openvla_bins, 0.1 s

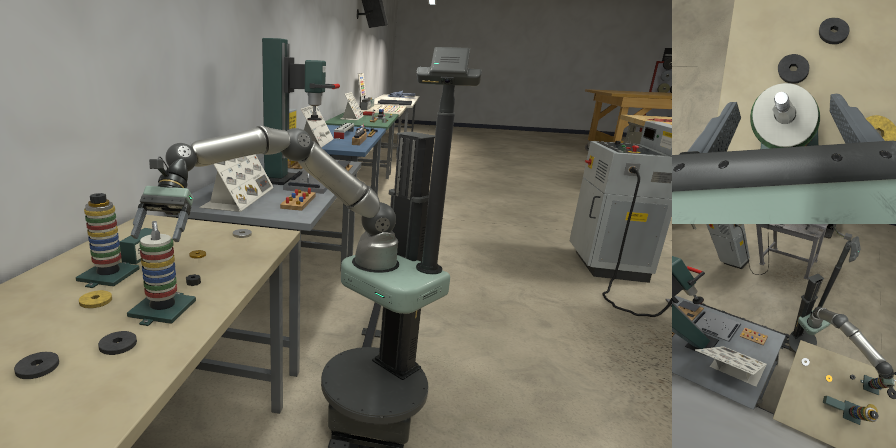R -428 25 1107, -12 88 -46, -99 -8 11, 92. Base. Camera 601, 3 -94 -33

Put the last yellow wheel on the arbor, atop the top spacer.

128 125 136 127 131 129 214 128 128 128
